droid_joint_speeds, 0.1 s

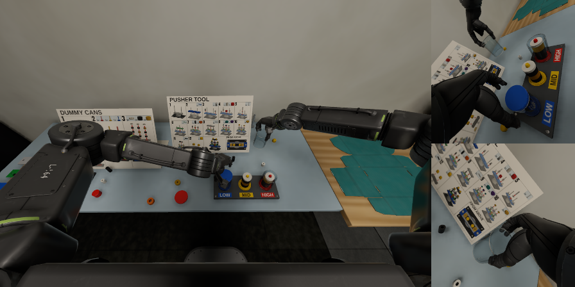R joints 97 50 -118 97 64 -36 44, 589 -218 172, 1 -1 -100, 94 33 1, 52, tips 13 6 105, 20 70 105, 5 70 105, -9 35 47, -18 35 43. L joints 79 27 -106 121 34 -62 73, 414 -30 136, 0 0 -100, -80 60 0, 72, tips 12 3 105, 20 -82 105, 5 -81 106, -8 -34 53, -18 -33 47. Torso joints 836. Base. Head 0 50. Camera 132 -2 652, 64 0 -77, 0 -100 0

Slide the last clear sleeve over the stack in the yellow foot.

[0.15, 0.29, -0.07, 0.83, -0.27, -0.10, 0.10, 0.54, 0.000, 0.000, 0.000, 0.000, 0.000, 0.000, 0.000, 0.000, 0.000, 0.000, 0.000, 0.000, 0.000, 0.000, 0.000, 0.03, 0.64, -0.10, 0.42, -0.20, -0.12, 0.26, 0.10, 0.000, 0.000, 0.000, 0.000, 0.000, 0.000, 0.000, 0.000, 0.000, 0.000, 0.002, 0.012, 0.000, 0.000, 0.000, -0.003, 0.000, 0.000, 0.00, 0.00, 0.00]
